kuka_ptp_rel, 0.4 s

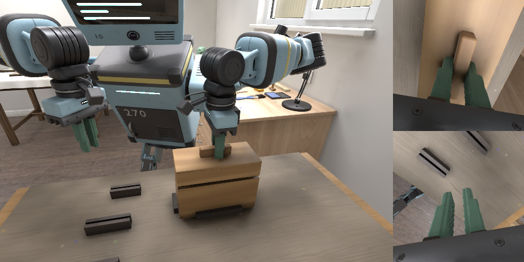R joints 146 4 -99 75 -60 92 -7, 490 32 222, 0 0 -100, 97 -24 0, 13. L joints -7 119 49 119 -63 89 -19, 403 320 182, 0 0 -100, -93 -38 0, 16. Torso joints 412. Base. Camera 837 354 473, -86 -17 -48, -20 98 0

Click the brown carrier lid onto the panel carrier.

R: PTP_REL {A1 -0.03, A2 0.00, A3 -0.01, A4 -0.08, A5 -0.01, A6 0.01, A7 -0.07}
L: PTP_REL {A1 -0.39, A2 -0.20, A3 -0.43, A4 0.44, A5 -0.61, A6 -0.65, A7 0.13}
L: GRIP(0.2)
